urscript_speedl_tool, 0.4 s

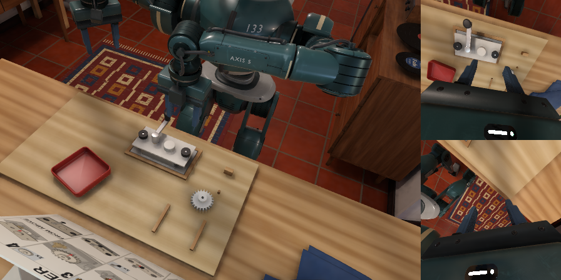R -235 518 730, 0 100 0, -87 0 -50, 62. L -7 556 528, 1 100 0, 92 -1 -39, 57. Base. Camera 737, 8 77 63, 99 -11 0

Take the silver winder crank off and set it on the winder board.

speedl(in_tool([-0.024, 0.013, 0.041, 0.00, 0.00, 0.71]), a=5) # right
rq_move(120) # right
speedl(in_tool([-0.006, -0.066, 0.041, 0.01, -0.01, 0.00]), a=5) # left
rq_move(134) # left
set_base([0.000, 0.000, 0.000])
